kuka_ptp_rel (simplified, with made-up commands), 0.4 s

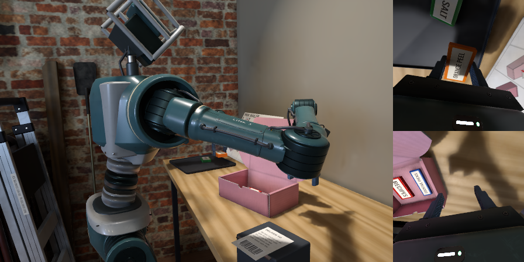R joints 63 53 -58 103 -103 103 -144, 457 -275 135, 0 0 -100, 15 -99 0, 72. L joints 79 45 -87 58 -94 82 -87, 573 393 70, 0 0 -100, 99 -17 0, 53. Torso joints 446. Base. Camera -169 -824 404, 44 89 -14, 89 -45 -4

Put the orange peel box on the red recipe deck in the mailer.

R: PTP_REL {A1 0.01, A2 -0.07, A3 -0.03, A4 -0.13, A5 -0.03, A6 0.00, A7 -0.06}
L: PTP_REL {A1 0.53, A2 5.25, A3 -0.37, A4 26.99, A5 -1.61, A6 2.11, A7 1.65}
L: GRIP(43.0)
